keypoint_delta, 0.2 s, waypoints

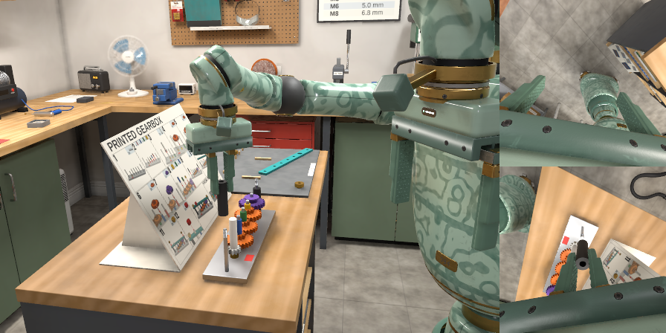R -60 296 790, 1 100 0, -91 1 -40, 18. L 190 195 430, 0 100 0, -34 0 94, 110. Base. Camera 490, -1 31 95, 100 3 0

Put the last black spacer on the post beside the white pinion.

R502508498484500492516500506 L500500500 B500500500
